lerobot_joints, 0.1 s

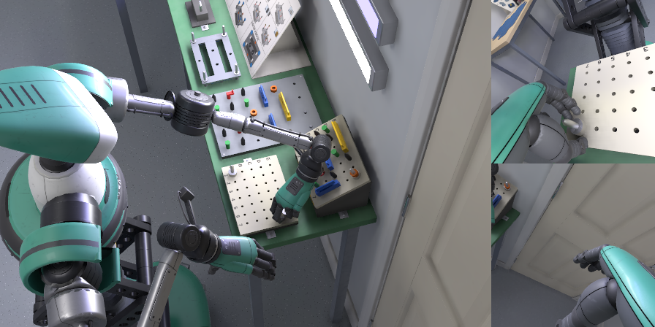R joints 101 84 -71 144 -99 87 -120, 350 -225 340, 0 0 -100, 100 0 0, 96, tips 15 -12 123, 21 106 124, 4 106 125, -13 107 122, -28 104 102. L joints 65 5 -60 32 86 -99 -120, 497 62 27, -1 -1 -100, 80 59 -1, 33, tips 15 -23 124, 24 -71 126, 6 -71 126, -9 -41 60, -22 -40 54. Torso joints 332. Base. Camera 336 -831 1652, 4 55 -84, 99 -14 -4
{"right_j1.pos": 101.3, "right_j2.pos": 83.7, "right_j3.pos": -71.1, "right_j4.pos": 143.9, "right_j5.pos": -99.4, "right_j6.pos": 86.9, "right_j7.pos": -120.1, "right_grip.pos": 100, "right_thumb_x.pos": 14.9, "right_thumb_y.pos": -12.0, "right_thumb_z.pos": 123.1, "right_index_x.pos": 21.1, "right_index_y.pos": 105.7, "right_index_z.pos": 124.2, "right_middle_x.pos": 3.9, "right_middle_y.pos": 106.2, "right_middle_z.pos": 125.3, "right_ring_x.pos": -12.5, "right_ring_y.pos": 106.7, "right_ring_z.pos": 121.6, "right_little_x.pos": -28.2, "right_little_y.pos": 104.4, "right_little_z.pos": 102.2, "left_j1.pos": 64.8, "left_j2.pos": 4.7, "left_j3.pos": -60.4, "left_j4.pos": 32.2, "left_j5.pos": 85.7, "left_j6.pos": -99.2, "left_j7.pos": -120.3, "left_grip.pos": 34, "left_thumb_x.pos": 15.4, "left_thumb_y.pos": -23.3, "left_thumb_z.pos": 124.2, "left_index_x.pos": 23.8, "left_index_y.pos": -71.4, "left_index_z.pos": 125.7, "left_middle_x.pos": 5.7, "left_middle_y.pos": -71.1, "left_middle_z.pos": 125.5, "left_ring_x.pos": -9.5, "left_ring_y.pos": -41.1, "left_ring_z.pos": 60.3, "left_little_x.pos": -21.8, "left_little_y.pos": -40.3, "left_little_z.pos": 54.2, "t1.pos": 332.3, "forward.pos": 0.0, "left.pos": 0.0, "turn_left.pos": 0.0}

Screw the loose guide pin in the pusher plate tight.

{"right_j1.pos": 101.3, "right_j2.pos": 83.6, "right_j3.pos": -71.1, "right_j4.pos": 143.9, "right_j5.pos": -99.4, "right_j6.pos": 87.0, "right_j7.pos": -119.9, "right_grip.pos": 100, "right_thumb_x.pos": 14.9, "right_thumb_y.pos": -11.9, "right_thumb_z.pos": 123.1, "right_index_x.pos": 21.1, "right_index_y.pos": 105.6, "right_index_z.pos": 124.3, "right_middle_x.pos": 3.9, "right_middle_y.pos": 106.2, "right_middle_z.pos": 125.3, "right_ring_x.pos": -12.6, "right_ring_y.pos": 106.7, "right_ring_z.pos": 121.6, "right_little_x.pos": -28.2, "right_little_y.pos": 104.3, "right_little_z.pos": 102.2, "left_j1.pos": 62.5, "left_j2.pos": 8.1, "left_j3.pos": -58.6, "left_j4.pos": 38.5, "left_j5.pos": 86.3, "left_j6.pos": -96.9, "left_j7.pos": -113.2, "left_grip.pos": 35, "left_thumb_x.pos": 15.2, "left_thumb_y.pos": -23.1, "left_thumb_z.pos": 124.2, "left_index_x.pos": 23.7, "left_index_y.pos": -71.9, "left_index_z.pos": 125.7, "left_middle_x.pos": 6.5, "left_middle_y.pos": -71.2, "left_middle_z.pos": 125.5, "left_ring_x.pos": -9.5, "left_ring_y.pos": -40.0, "left_ring_z.pos": 65.3, "left_little_x.pos": -22.0, "left_little_y.pos": -39.8, "left_little_z.pos": 55.9, "t1.pos": 332.3, "forward.pos": 0.0, "left.pos": 0.0, "turn_left.pos": 0.0}
